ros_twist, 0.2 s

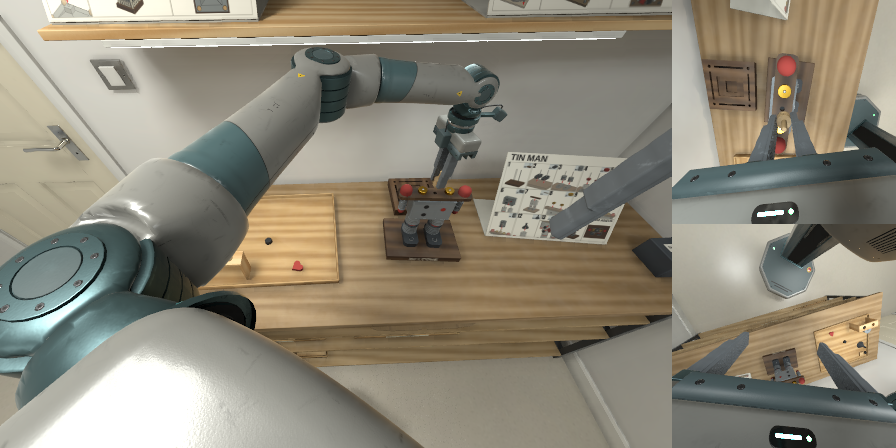R 410 -109 1360, -4 19 -98, -26 95 20, 128. L 755 147 1071, -1 0 -100, -66 -76 1, 24. Base. Head 36 51. Camera 119 44 1582, 50 37 -78, 59 -81 0

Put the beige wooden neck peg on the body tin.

right_twist: {linear: {x: 0.000, y: 0.000, z: 0.000}, angular: {x: 0.00, y: 0.00, z: 0.00}}
right_gripper: {position: 0.128}
left_twist: {linear: {x: 0.013, y: -0.011, z: -0.040}, angular: {x: 0.00, y: 0.00, z: 0.00}}
left_gripper: {position: 0.016}
cmd_vel: {linear: {x: 0.000, y: 0.000}, angular: {z: 0.00}}
head: {pan: 0.00, tilt: 0.00}
